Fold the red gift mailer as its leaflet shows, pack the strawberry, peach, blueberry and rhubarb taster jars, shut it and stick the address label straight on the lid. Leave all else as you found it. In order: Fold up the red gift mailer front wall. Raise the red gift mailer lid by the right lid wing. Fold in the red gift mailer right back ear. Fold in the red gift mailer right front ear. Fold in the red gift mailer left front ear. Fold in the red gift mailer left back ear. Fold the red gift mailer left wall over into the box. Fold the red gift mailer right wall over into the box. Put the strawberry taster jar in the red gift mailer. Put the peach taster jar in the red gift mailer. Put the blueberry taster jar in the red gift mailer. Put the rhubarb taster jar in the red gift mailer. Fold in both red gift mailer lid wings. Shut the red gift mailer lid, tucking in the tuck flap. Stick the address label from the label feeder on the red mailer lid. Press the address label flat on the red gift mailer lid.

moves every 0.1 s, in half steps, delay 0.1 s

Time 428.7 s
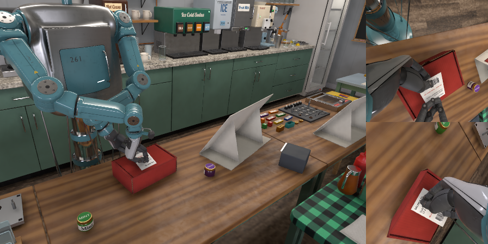C527 R466651465551573545431566471000t514547622i521550625m505548624e391576444 L452650480590534474521412458000t514459624i519449624m506451625e448592536

R500518500 L500504500m499514491
R500516500
R500514500 Lm499513492
R500514500 Lm501510494
R500516502
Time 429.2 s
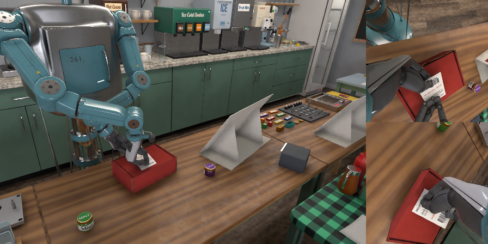C527 R466654465551573545431566471000t514546622i521550625m505546623e392577447 L452651481590534473521412458000t514459623i519448624m504451624e448592536

Lm501509495
Lm503506497
hold
hold
L500496498t500488495i501509496m500505497
